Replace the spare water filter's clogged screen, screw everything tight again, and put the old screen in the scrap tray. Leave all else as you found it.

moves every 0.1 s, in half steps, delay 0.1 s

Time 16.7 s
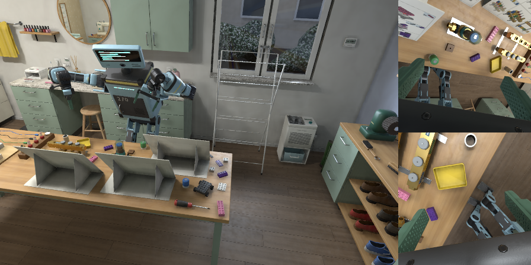C531 R276683643499600500449499586110e230646702 L416656590458591499409458502110e484648637

L440508525487552474500e449450480
L450506525488546474500e452452483
L458504523491542475500e455454489
L465504519492536479500e460458494
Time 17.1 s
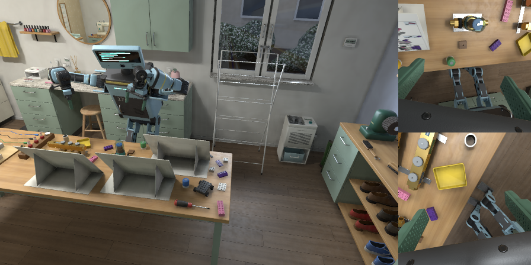C531 R276683643499600500449500586110e230646702 L403657595478597503411478541110e473637632

L475510515494530481500e464468495
L478500515494526483500e469468500
L484502511497522486500e474472501
L489502508498518488500
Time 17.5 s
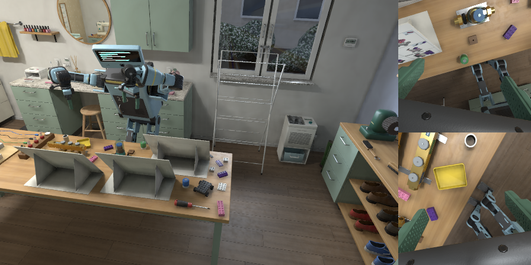C531 R276683643499600500449500586110e230646702 L396658599493600501422494562110e465629631

L493500506498512490500
L497502505499508494500e490490502
hold
hold
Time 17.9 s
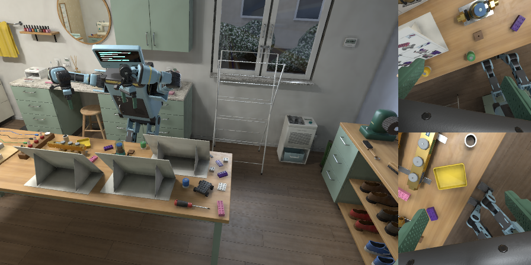C531 R276683643499600500449500586110e230646702 L395659600500600500428500570110e462626631

hold
hold
hold
L496506499500508500500
L493512495500516500500
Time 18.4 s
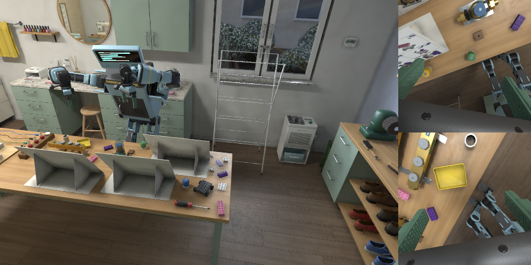C531 R276683643499600500449500586110e230646702 L394658600500600500429500570110e461626631

L489516494500522500500
L486520493500528500500
L486524491500532500500
L486524491500532500500
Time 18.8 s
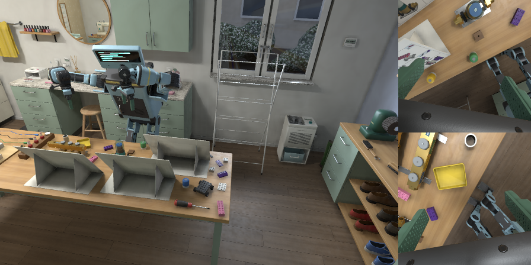C531 R276683643499600500449500586110e230646702 L392662599500600500441500581110e460628630

L484524493500532500500
L484524493500534500500e490508490
L484524491500534500500
L483522489500532500500
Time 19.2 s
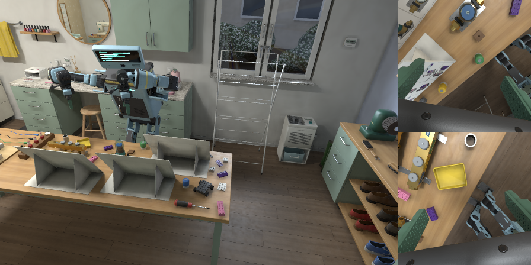C531 R276683643499600500449500586110e230645702 L389667597500600500465500594110e457631627

L483526489500532500500
L483524489498534500500
L486524491500534500500
L486526491500534500500
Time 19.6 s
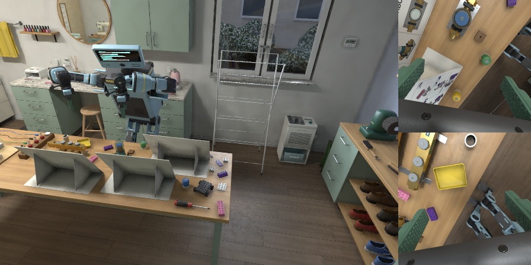C531 R276683643499600500449500586110e230646702 L386672595500600500487500599110e455634624

L486524491500532500500e488510492
L486524491500532500500
L484522491500532500500
L482522491500534500500
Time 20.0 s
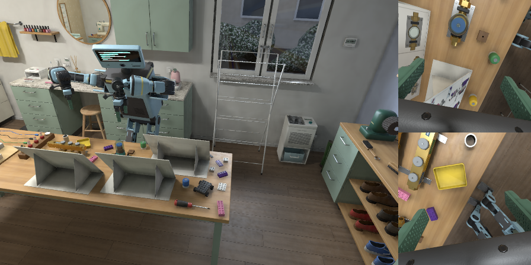C531 R276683643499600500449500586110e230646702 L383677593501600500511500599110e452637622

L484524491500534500500
L486524491498532500500
L486526491500534500500
L486524493500534500500e489508494
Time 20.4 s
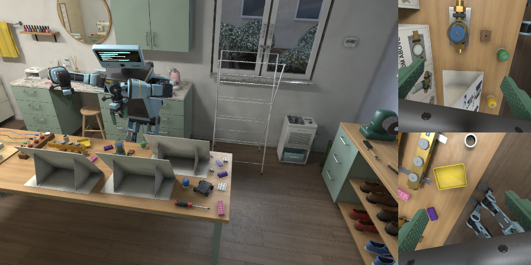C531 R276683643499600500449500586110e230646702 L379683591500600500536500593110e449640620

L484524491500532500500
L484522491500532500500
L486522493500530500500
L488518492500524500500
